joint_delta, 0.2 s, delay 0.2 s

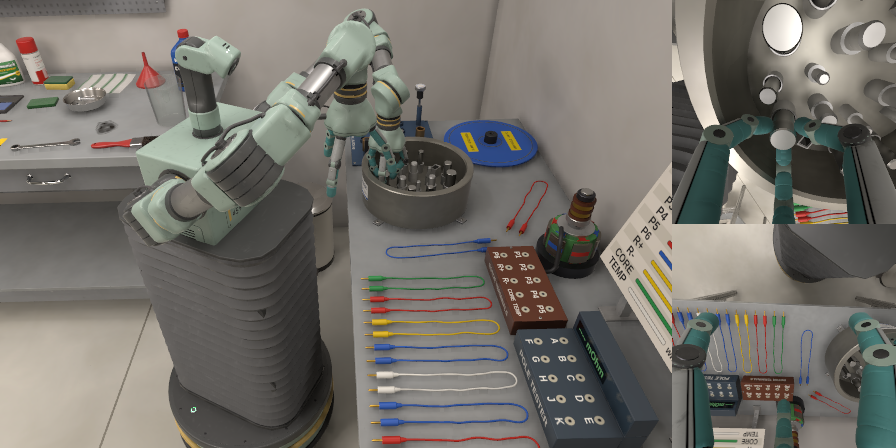R joints 126 12 -79 87 -105 137 122, 383 -8 1162, 0 0 -100, 0 100 0, 142, tips 0 -82 147, 71 41 147, -71 41 147. L joints -30 121 37 133 -93 88 73, 333 306 944, -1 -2 -100, 74 68 -2, 27, tips 0 21 145, 19 -11 146, -18 -11 146. Torso joints 254. Base. Camera 754 -776 1707, -37 69 -63, 89 45 -2

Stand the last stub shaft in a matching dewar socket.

L564502501474535562440499t500499501i499500500m501500500 B500500500
